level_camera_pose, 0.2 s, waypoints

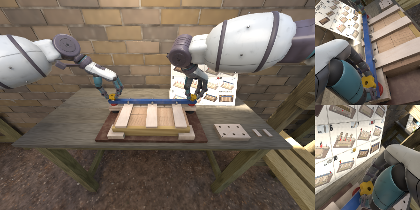R 188 294 476, 0 100 0, 93 0 36, 26, tips 20 33 153, 30 82 154, 6 78 155. L -242 293 476, 1 100 0, -98 1 -21, 24, tips 24 -36 153, 30 -80 154, 5 -80 154. Camera 420, 0 60 80, 100 0 0
R547574369500600500593500536026t500500500i500500500m500500500 L439573369501600500402501479024t500500500i500500500m500500500

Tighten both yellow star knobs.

R547574369500600500594500534012t512527491i499485495m501489496 L439573369500600500402500482010t493475491i499517494m502509497
